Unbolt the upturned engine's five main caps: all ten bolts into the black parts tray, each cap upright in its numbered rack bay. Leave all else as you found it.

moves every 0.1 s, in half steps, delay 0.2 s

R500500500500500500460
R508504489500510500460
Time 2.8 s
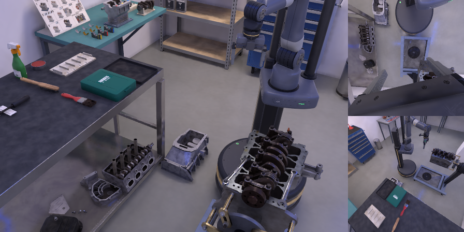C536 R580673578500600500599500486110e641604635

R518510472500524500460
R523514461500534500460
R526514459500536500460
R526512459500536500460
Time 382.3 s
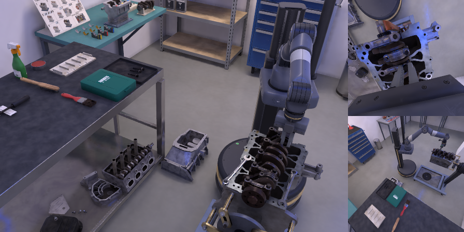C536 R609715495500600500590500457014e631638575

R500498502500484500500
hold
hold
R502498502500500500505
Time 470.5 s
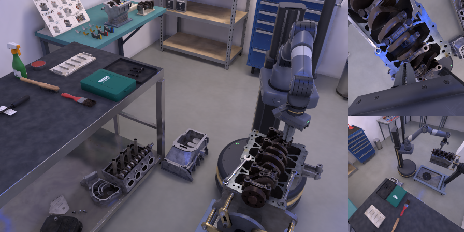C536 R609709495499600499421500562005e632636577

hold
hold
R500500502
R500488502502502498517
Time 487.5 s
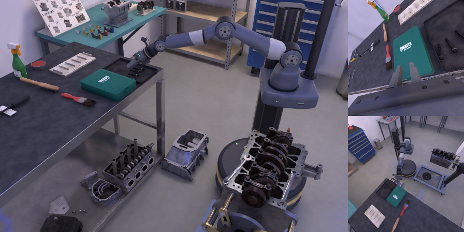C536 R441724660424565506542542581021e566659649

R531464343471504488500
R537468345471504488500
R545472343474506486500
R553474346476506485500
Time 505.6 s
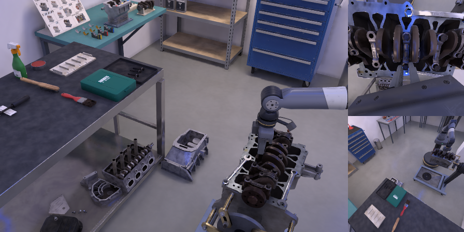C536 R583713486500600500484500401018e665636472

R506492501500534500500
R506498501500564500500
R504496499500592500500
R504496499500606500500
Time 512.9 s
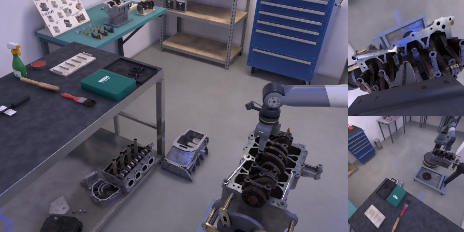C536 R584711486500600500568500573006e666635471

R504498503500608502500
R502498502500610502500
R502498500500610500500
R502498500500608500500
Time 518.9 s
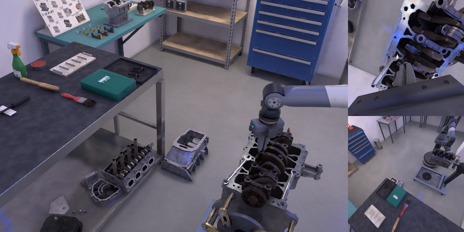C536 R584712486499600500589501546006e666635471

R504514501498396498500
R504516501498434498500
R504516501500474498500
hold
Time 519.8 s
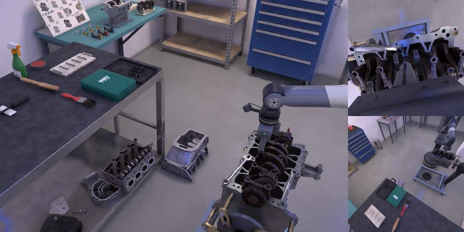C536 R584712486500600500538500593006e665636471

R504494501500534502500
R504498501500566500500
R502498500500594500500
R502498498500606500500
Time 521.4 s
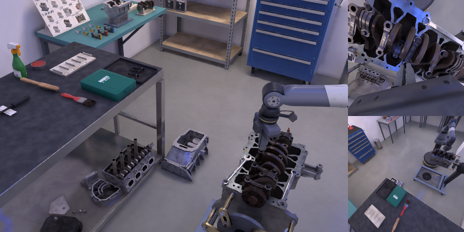C536 R584711486500600500503500400006e666635471

R504498501500610500500
R502498500502610500500
R502498500502612500500
R504498501500610502500
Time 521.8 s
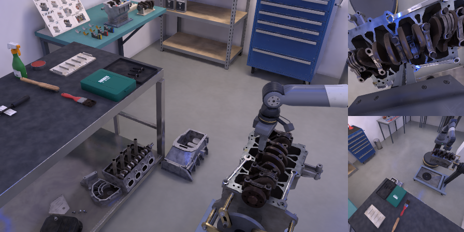C536 R584711486501600500430500429006e666635471

R504498501500610502500
R504498501500610500500
R502498500500610500500
R502498500500608500500
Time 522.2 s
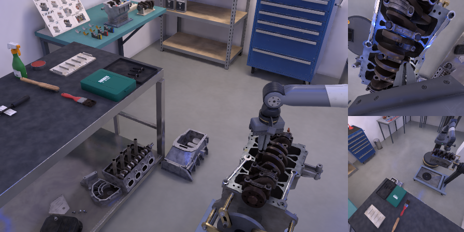C536 R584711486500600500401500514006e666635471

R502498500500608502500
R504498501500610502500
R504496501500612500500
R502496500500610500500
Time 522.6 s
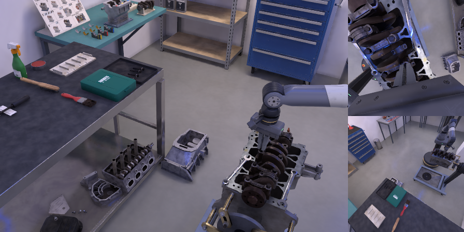C536 R584711486500600500434500575006e666635471

R502498500500602500500
R504504501500562500500
R502510500500524500500
R502514500
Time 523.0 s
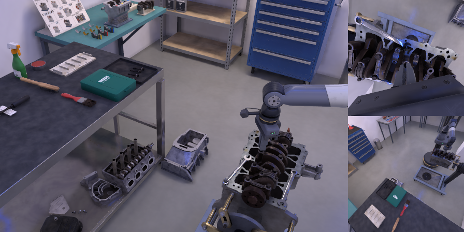C536 R584711486500600500496500600006e666635471

R502516500
R502518500500498500500
hold
hold
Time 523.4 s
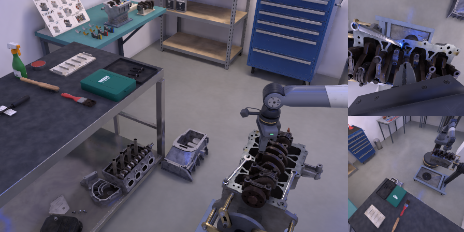C536 R584712486499600500498500600006e666635471

R502518500500484498500
R502516500500464498500
R502516500498432498500
R502516500498404500500
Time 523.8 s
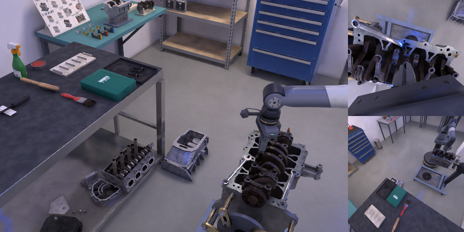C536 R584712486500600501480499598006e666635471

R502516500498390500500
R502516500500386498500
R502516500500388498500
R502516500498388498500
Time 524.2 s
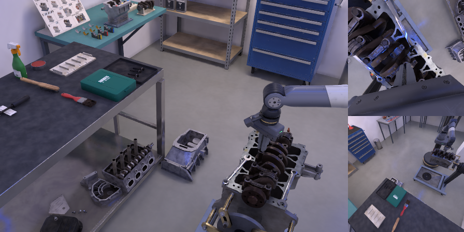C536 R584712486500600500422499563006e666635471

R502516500498388498500
R502518500500386500500
R502518500500388500500
R502518500500388498500
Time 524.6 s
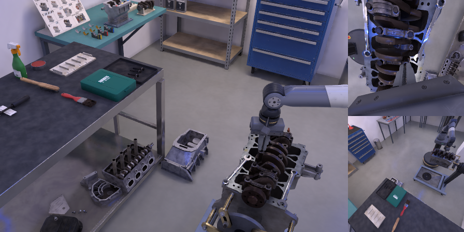C536 R584712486499600500401499486006e666635471

R502516498501388496500
R502516498500388498500
R502516498500388498500
R502516498500388498500
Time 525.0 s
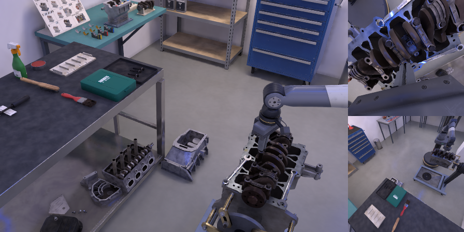C536 R584712486499600500443500418005e666635471

R504516499500388498500
R504516499500386498500
R504516499500388498500
R504516499500388498500
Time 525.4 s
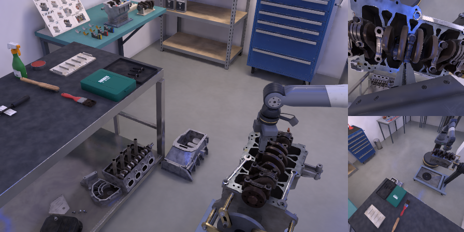C536 R584712486499600500521500402005e666635471

R504516499500388498500
R504516501500388498500
R504516501500388498500
R506516501500386498500
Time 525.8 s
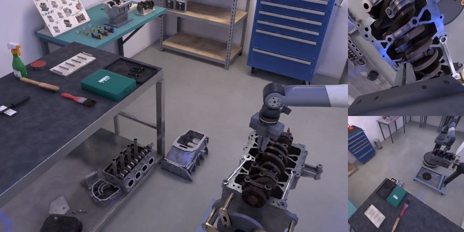C536 R584712486499600500585501448005e666635472

R506516501500388498500
R504516501500386498500
R504516501500390498500
R504516501500388498500
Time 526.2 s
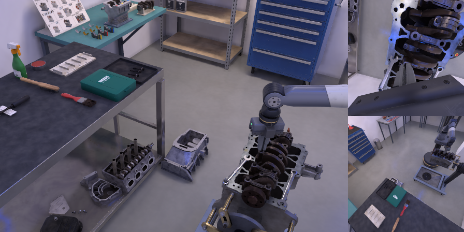C536 R584712486500600500596500528005e666635471

R504516501500388500500
R504516501500396500500
R504516503500436498500
R504516503500474498500
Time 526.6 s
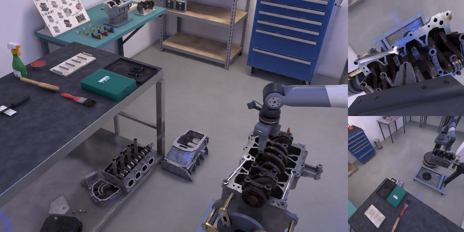C536 R584712486499600500547500588005e666635471

hold
hold
R504504503
R504494503498502498500
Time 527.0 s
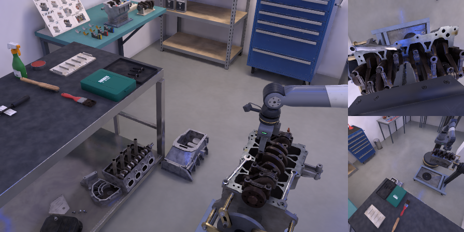C536 R584712486499600500537500593005e666635471

R504492503500514500500
R502492500500532500500
R502496498500564500500
R502498500500594500500
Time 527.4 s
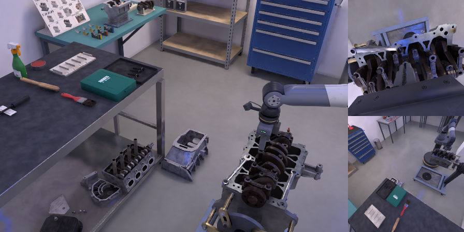C536 R584711486500600500548500588006e666635472

R504498501500608500500
R504498501500610500500
R502498500500610500500
R502498500500610500500
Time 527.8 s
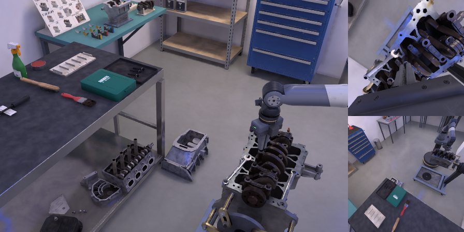C536 R584711486500600500595500531006e666635472

R502500500500610500500
R504500501500610500500
R504498501500608500500
R504498501500610500500
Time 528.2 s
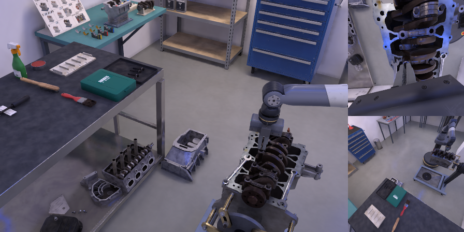C536 R584711486500600500588500452006e666635472

R502498500500608500500
R502498500500610500500
R504498501500612500500
R504498501500608500500
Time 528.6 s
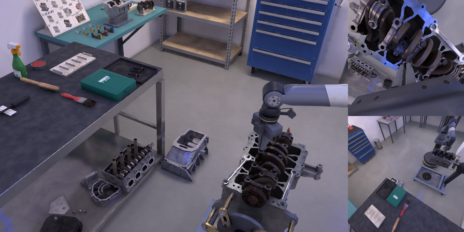C536 R584711486500600500524500403006e666635472

R504498501500608500500
R502498500500610500500
R502498500500610500500
R502498500500610500500
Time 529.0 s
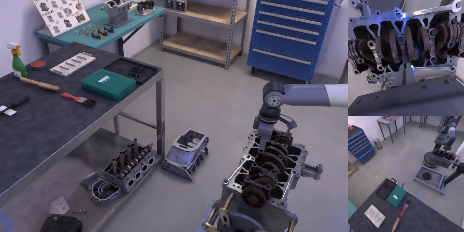C536 R584711486500600500437500423006e666635471

R502498500500608500500
R502498500500608500500
R502498500500610500500
R504498501500610500500
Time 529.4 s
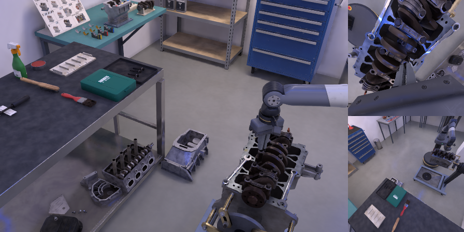C536 R584711486500600500402500482006e666635472

R504498501500610500500
R502498500502608500500
R502498500502610500500
R502498500500610502500
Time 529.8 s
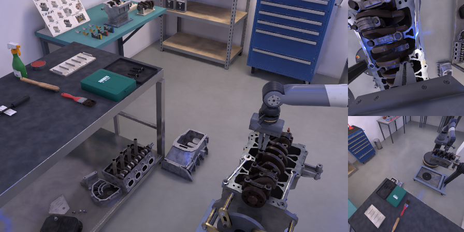C536 R584711486501600500426500568006e666635471

R504498501500610502500
R504498501500602500500
R504502501500564500500
R502508500500524500500
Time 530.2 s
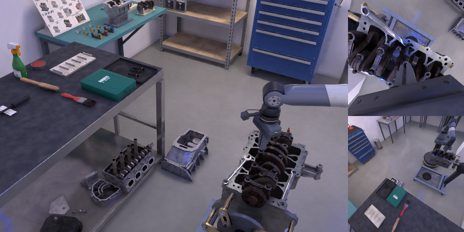C536 R584711486500600500487500599006e666635471

R502512500
R502514500
R502514500
hold
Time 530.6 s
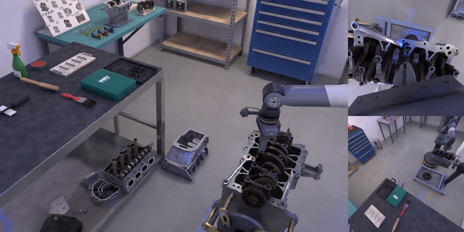C536 R584712486500600500498500600006e666635471

hold
R502514500500484500500
R502514500500464500500
R502514500500432498500
R502514500500404498500
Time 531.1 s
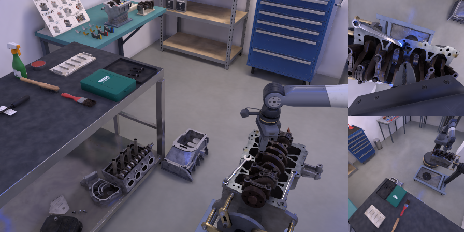C536 R584712486499600500480500598006e666635471

R502516500500392498500
R502516500500388500500
R502516500500388500500
R502516500500388498500
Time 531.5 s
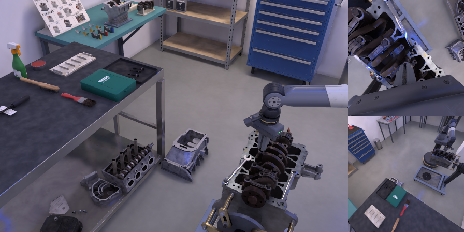C536 R584712486499600500422499563006e666635471

R502516500500388498500
R502516500498390498500
R502516498498390498500
R504516499500388500500
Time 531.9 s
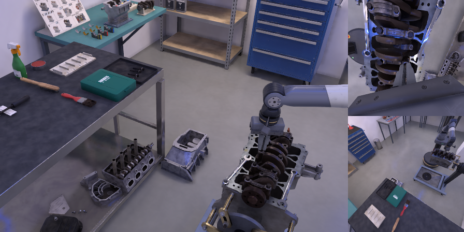C536 R584712486500600500403500476006e666635471

R504516501500388500500
R504516501500388498500
R504516501500386498500
R504516501500386498500
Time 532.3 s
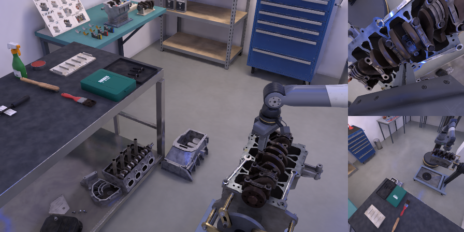C536 R584712486499600500442500418006e666635471

R504516501500388498500
R504516501500388498500
R504516501500388498500
R504516501500388498500
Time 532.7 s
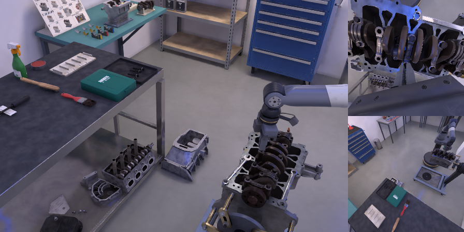C536 R584711486499600500521500402006e666635471

R504516501500388498500
R504516501500388498500
R504516501500390498500
R502516498500388498500
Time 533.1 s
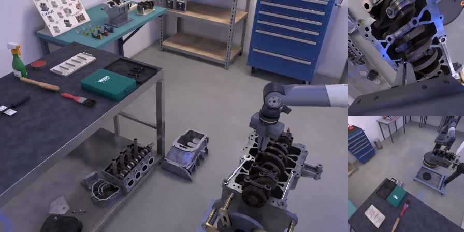C536 R584711486499600500586501449006e666635472

R502516500500388498500
R502516500500388500500
R502516500500388500500
R502516500500388500500
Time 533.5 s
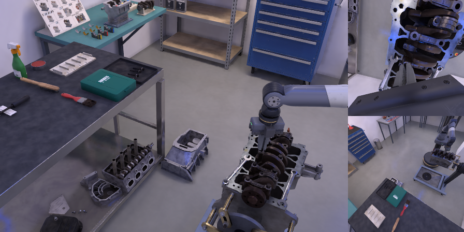C536 R584711486500600500596500528006e666635472

R502516500500388498500
R502516500500396498500
R502516500500434500500
hold
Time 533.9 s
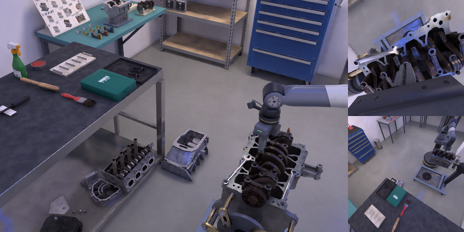C536 R584711486500600500547500588006e666635471

hold
hold
R502504498
R502492498
R502490498500514500500
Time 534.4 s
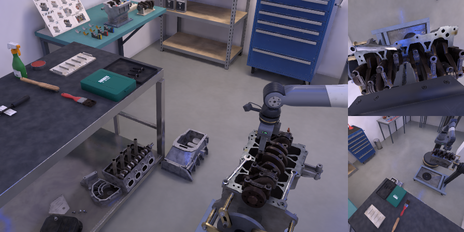C536 R584711486500600500538500593006e666635471

R504492501500534500500
R504496501500566500500
R502498502500594500500
R502498502500606500500
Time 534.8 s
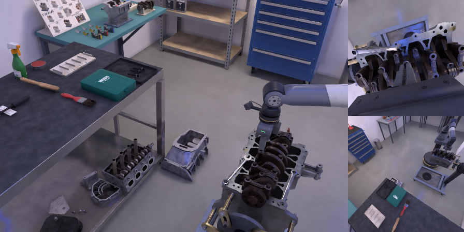C536 R584710486500600500561500579006e666635471

R504500503500610500500
R504500501500612500500
R504498501500608500500
R504498501500610500500
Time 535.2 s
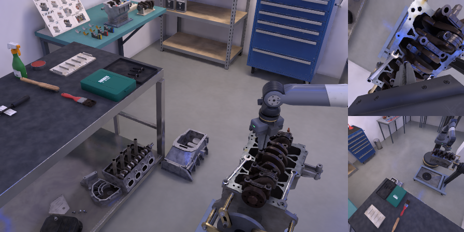C536 R584710486500600500598500521006e666635471

R504498501500610500500
R502500500500610500500
R502498500500608500500
R502498500500610500500
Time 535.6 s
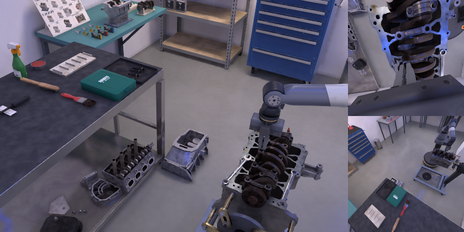C536 R584710486500600500576500435006e666635471

R502498500500608500500
R502500500500610500500
R504498501500610500500
R504498501500610500500
